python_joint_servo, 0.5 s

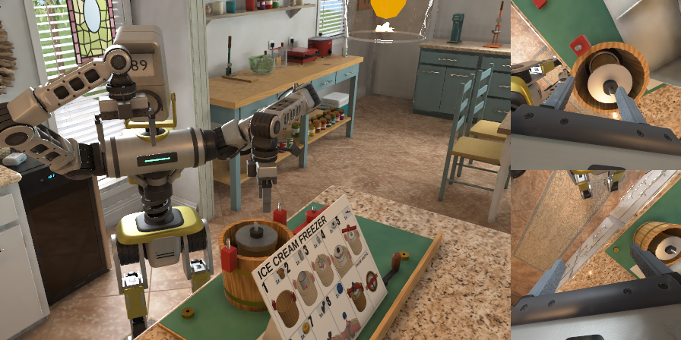R joints 132 26 -72 98 -43 115 -91, 267 -82 427, 0 0 -100, 0 100 0, 110. L joints -35 130 54 108 -57 89 124, 388 238 269, 0 0 -100, 98 -22 0, 70. Torso joints 477. Base. Camera 1357 -123 824, -86 30 -41, 33 94 0
right.servo_j([2.307, 0.459, -1.258, 1.709, -0.743, 2.007, -1.585])
right.gripper.move(0.110)
left.servo_j([-0.619, 2.277, 0.937, 1.887, -0.990, 1.550, 2.172])
left.gripper.move(0.070)
torso.move(0.477)
base.move(0.000, 0.000, 0.000)

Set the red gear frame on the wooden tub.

left.servo_j([-0.441, 1.927, 0.865, 2.091, -1.095, 1.729, 1.916])
left.gripper.move(0.073)
